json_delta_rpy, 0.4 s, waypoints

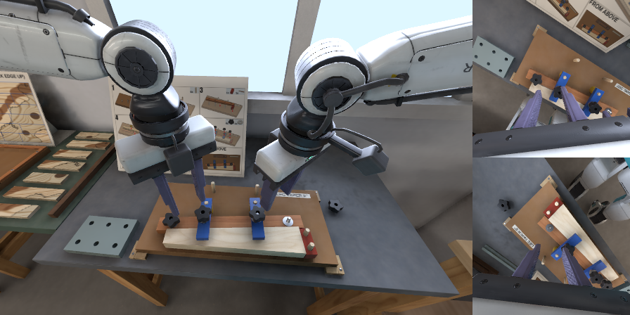R 386 -76 118, 13 4 -99, -63 77 -5, 52. L 358 108 132, 0 1 -100, 60 -80 -1, 46. Base. Camera 153 2 440, 74 3 -67, 3 -100 0

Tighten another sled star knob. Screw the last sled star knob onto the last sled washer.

{"right": {"position": {"x": 23.3, "y": -91.7, "z": -8.5}, "rotation": {"roll": -2.3, "pitch": 3.4, "yaw": 15.5}}, "left": {"position": {"x": -0.4, "y": -25.9, "z": -14.4}, "rotation": {"roll": -0.4, "pitch": 0.1, "yaw": 11.7}}}
